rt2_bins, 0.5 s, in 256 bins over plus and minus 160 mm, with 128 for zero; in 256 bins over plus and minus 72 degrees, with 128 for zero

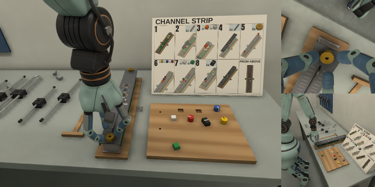R 257 -11 74, 0 0 -100, -24 97 0, 30, tips 0 -23 147, 20 12 146, -20 12 147. Base. Camera -7 -226 404, 76 34 -56, 38 -92 -5

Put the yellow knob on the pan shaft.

0 135 116 132 128 128 128 201 128 128 128 128 128 128 129 128 128 128 128 128
